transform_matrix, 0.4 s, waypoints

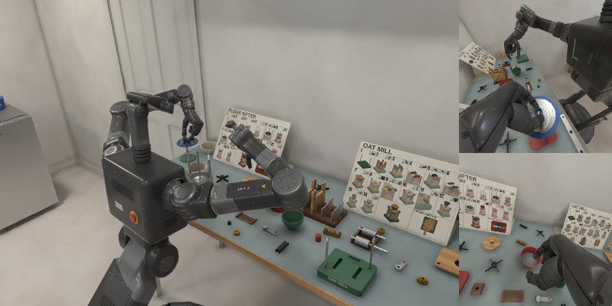R 418 -164 261, 9 33 -94, 97 -26 0, 18, tips 15 24 124, 15 70 126, 6 43 74, -10 40 66, -21 39 59. L 372 201 286, -48 -4 -88, -5 100 -2, 7, tips 17 -31 124, 15 -62 125, 7 -44 65, -10 -42 58, -21 -41 53. Base. Camera -560 -1044 991, 61 64 -46, 70 -71 -6
right matrix: 0.246 0.965 0.088 0.418 0.908 -0.261 0.329 -0.164 0.340 -0.001 -0.940 0.261; gripper: 0.018; thumb: 0.015 0.024 0.124; index: 0.015 0.070 0.126; middle: 0.006 0.043 0.074; ring: -0.010 0.040 0.066; little: -0.021 0.039 0.059
left matrix: -0.875 -0.048 -0.481 0.372 -0.033 0.999 -0.039 0.201 0.483 -0.018 -0.876 0.286; gripper: 0.007; thumb: 0.017 -0.031 0.124; index: 0.015 -0.062 0.125; middle: 0.007 -0.044 0.065; ring: -0.010 -0.042 0.058; little: -0.021 -0.041 0.053
base: 0.000 0.000 0.000

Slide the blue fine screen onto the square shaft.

right matrix: 0.244 0.965 0.091 0.418 0.908 -0.261 0.329 -0.164 0.341 0.002 -0.940 0.262; index: 0.015 0.069 0.125; middle: 0.006 0.044 0.074; ring: -0.010 0.041 0.065
left matrix: -0.876 -0.045 -0.480 0.377 -0.030 0.999 -0.038 0.148 0.481 -0.019 -0.877 0.280; gripper: 0.000; thumb: 0.017 -0.035 0.123; index: 0.015 -0.059 0.124; middle: 0.007 -0.045 0.066; ring: -0.010 -0.041 0.059; little: -0.021 -0.040 0.054
